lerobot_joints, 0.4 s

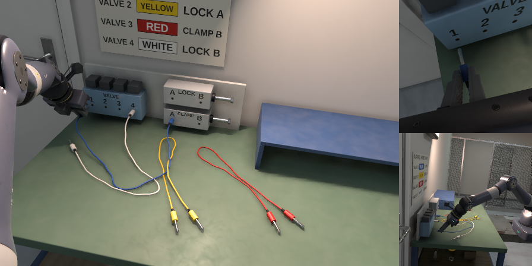R joints -26 67 41 -24 40 40, 763 283 63, 60 1 -80, 1 -100 0, 12. Torso joints 516. Base. Camera 33 -210 555, 82 13 -56, 19 -98 6
{"j1.pos": -26.3, "j2.pos": 67.4, "j3.pos": 41.2, "j4.pos": -23.6, "j5.pos": 39.9, "j6.pos": 39.9, "grip.pos": 11, "t1.pos": 515.6, "forward.pos": 0.0, "left.pos": 0.0, "turn_left.pos": 0.0}

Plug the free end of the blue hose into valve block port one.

{"j1.pos": -25.8, "j2.pos": 68.8, "j3.pos": 38.7, "j4.pos": -22.8, "j5.pos": 40.3, "j6.pos": 38.9, "grip.pos": 0, "t1.pos": 515.6, "forward.pos": 0.0, "left.pos": 0.0, "turn_left.pos": 0.0}
